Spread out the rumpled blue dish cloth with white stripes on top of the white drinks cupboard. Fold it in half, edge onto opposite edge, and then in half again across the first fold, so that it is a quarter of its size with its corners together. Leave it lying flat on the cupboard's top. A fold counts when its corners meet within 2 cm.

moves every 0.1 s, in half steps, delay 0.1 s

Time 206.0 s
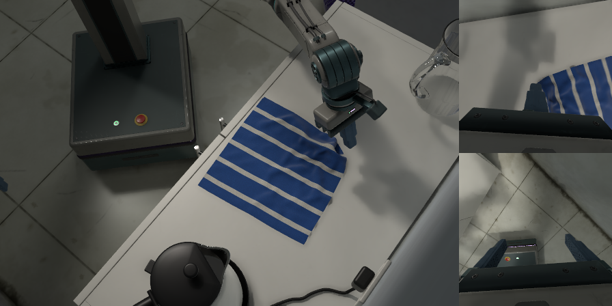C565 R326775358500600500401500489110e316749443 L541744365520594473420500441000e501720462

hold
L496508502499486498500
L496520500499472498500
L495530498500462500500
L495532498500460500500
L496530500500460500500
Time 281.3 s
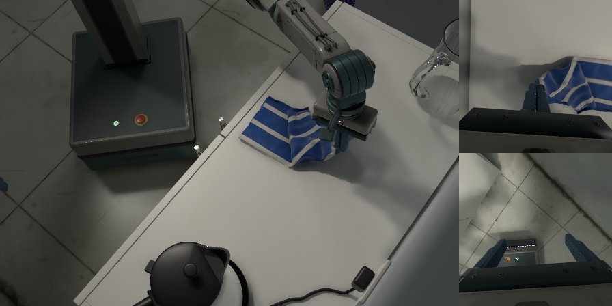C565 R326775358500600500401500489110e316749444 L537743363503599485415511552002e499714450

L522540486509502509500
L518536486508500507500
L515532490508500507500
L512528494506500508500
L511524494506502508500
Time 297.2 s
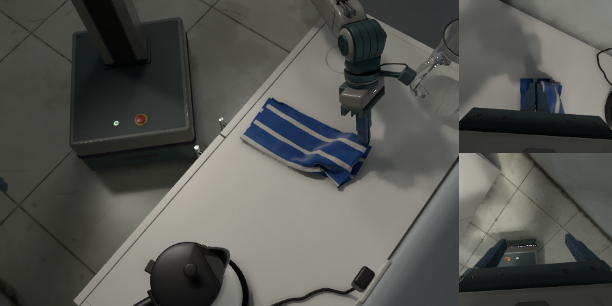C565 R326775358500600500401500489110e316749443 L550748369509583445446457427002e513715484

L506526508497496499500
L505526509
L504524507497496499500
L503516505499498498500
hold
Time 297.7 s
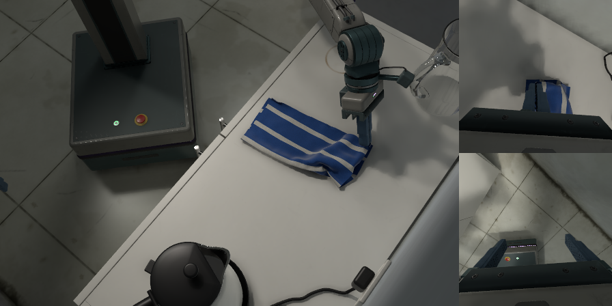C565 R326775358500600500401500489110e316749443 L551755371510582444448456427002e512717486

hold
hold
L496496502
hold
hold
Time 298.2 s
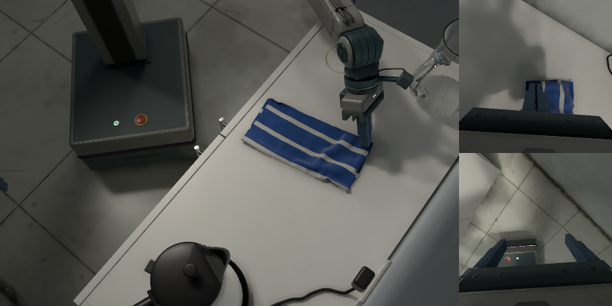C565 R326775358500600500401500489110e316749443 L552756371511582444448457426002e512718486

L496496502
hold
L496496502
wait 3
L489478497501502502500
L481458490503502501500
L474440484505504502500
L470434482507506501500
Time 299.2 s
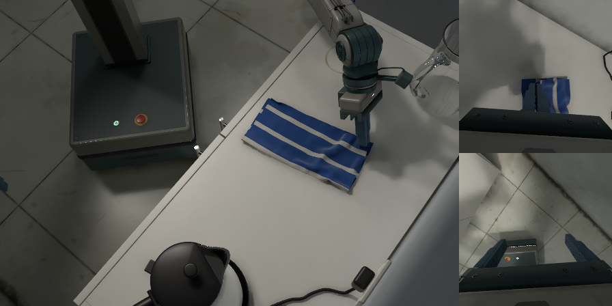C565 R326775358500600500401500489110e316749443 L550753370510583444447457427002e512717485

L469432480507506501500
L470432482507506501500
L468434483507506501500
L465438485507506501500
L462440484507506501500
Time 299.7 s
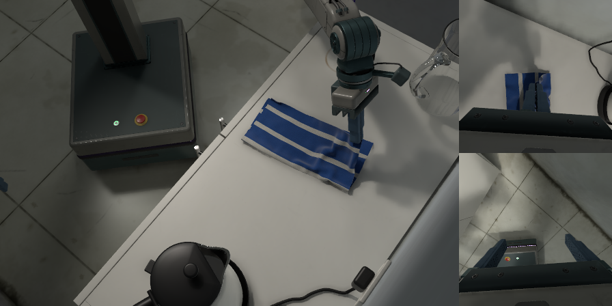C565 R326775358500600500401500489110e316749443 L544739366507585449444461427002e512715478

L460444485507506501500
L464448487507506501500
L473458492
L494476501500500500500
L514496513496496500500
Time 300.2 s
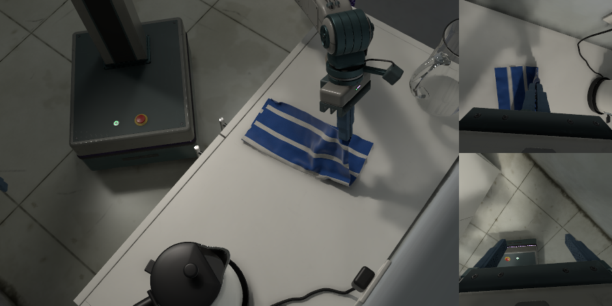C565 R326775358500600500401500489110e316749443 L537729363505588453442464427002e509714470

L530510523491494500500
L534518527490492498500
L534522527492490497500
L534526525494486497500
L531528525495484496500
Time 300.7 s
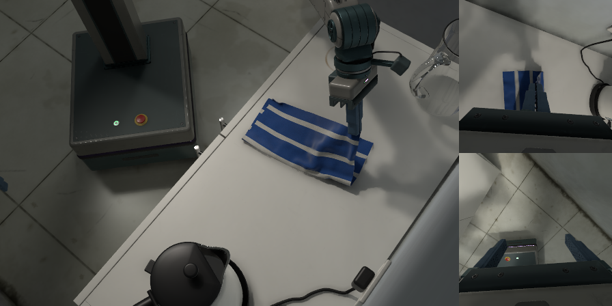C565 R326775358500600500401500489110e316749444 L543732367508585448445461426002e513713477

L530530523497484495500
L527532522499486494500
L525534521500488496500
L519532519498490496500
L515530517498492496500
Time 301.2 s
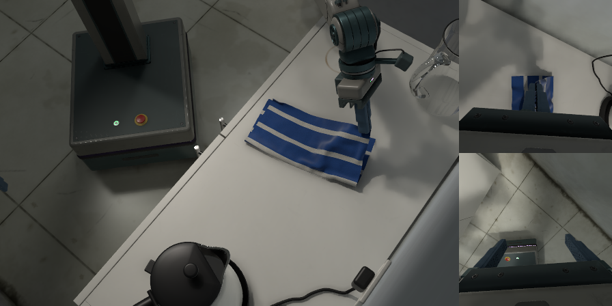C565 R326775358500600500401500489110e316749443 L549740371516584448452461421002e514713484

L510518511
hold
L499500503
hold
hold
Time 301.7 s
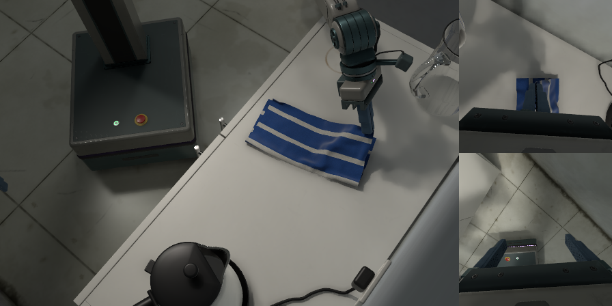C565 R326775358500600500401500489110e316749443 L551744372519583448453461421002e515714486

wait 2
L503506505498500501500
L507516510496502502500
L511526512495504503500
L511528512495504503500
L508528511494504501500
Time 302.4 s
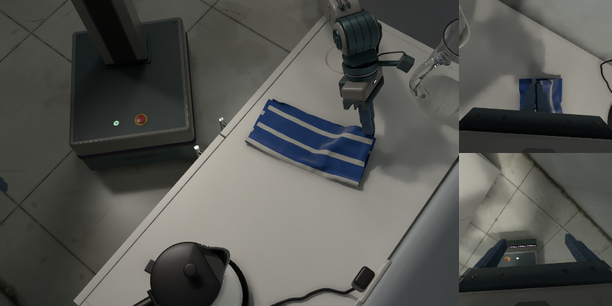C565 R326775358500600500401500489110e316749443 L553747374517583446453459422002e515714488

L505524509494504501500
L504524507496504500500
L503522505496504500500
L503524505494504501500
L501522506493504499500
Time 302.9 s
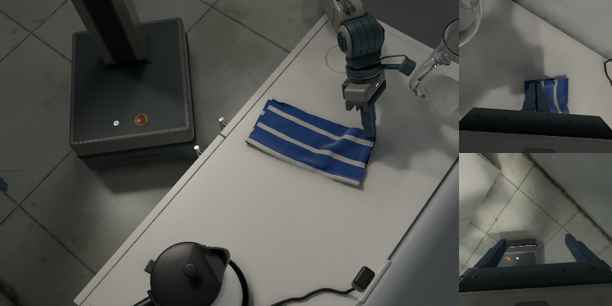C565 R326775358500600500401500489110e316749443 L554753375515581443450456425002e515714491

L500512504
L499504503497502499500
hold
hold
hold
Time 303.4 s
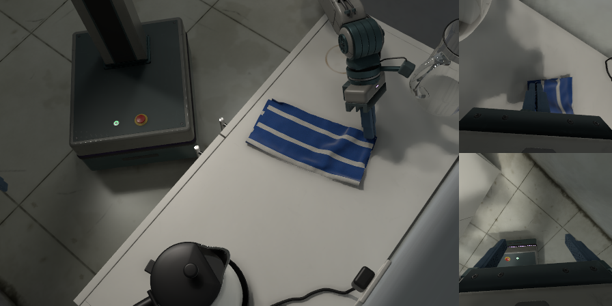C565 R326775358500600500401500489110e316749443 L554756375514579440449454427002e515715493

hold
L498494501500500500528
L496492502
L496490502
L497488504
L500476504
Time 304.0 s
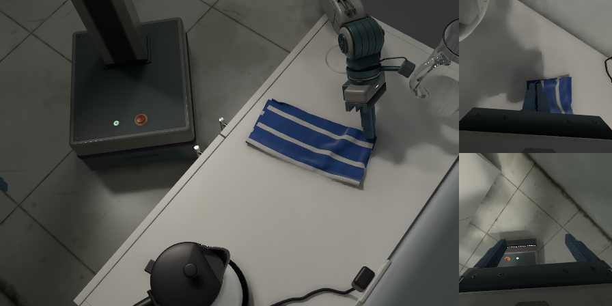C565 R326775358500600500401500489110e316749443 L554755375514579441449454427012e515715493

L500464504
L498452505502500499500
L491450505508502498500
L476450501526506493500
L460452496545510490500
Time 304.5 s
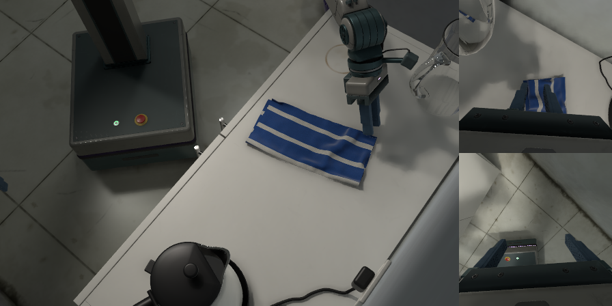C565 R326775358500600500401500489110e316749443 L554748376514581443448457426030e517711494

L449452493556514487500
L446452492562514486500
L450458495556512487500
L460464496545510490500
L473476500529506494500
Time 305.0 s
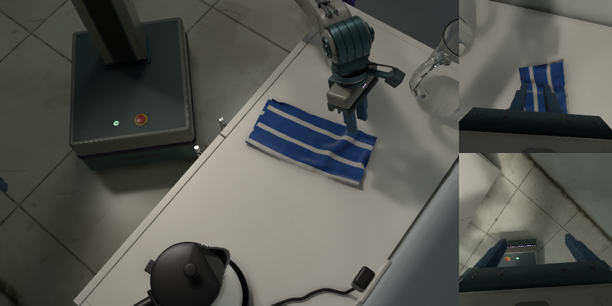C565 R326775358500600500401500489110e316749443 L545739374518595475439491421030e509716472

hold
hold
hold
L498496501
hold
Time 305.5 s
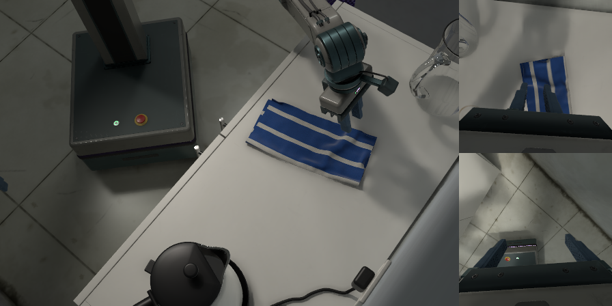C565 R326775358500600500401500489110e316749444 L542738374520597484437500422030e505716464

L500496496503512501500
L506496490506536503500
L511496483512558505500
L514498479513572507500
L513498477514574509500
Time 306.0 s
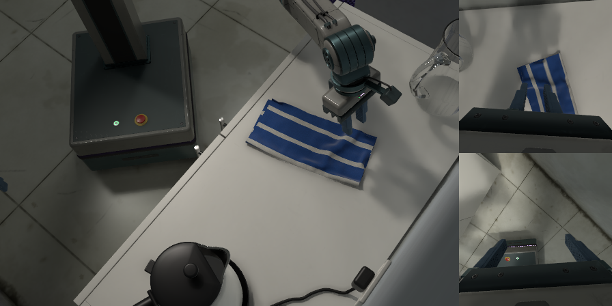C565 R326775358500600500401500489110e316749443 L544737372514598484422501437030e505715461

L511498478514574509500
L512496480514574506500
L512496480514576506500
L515496481514576506500
L515496481514576509500
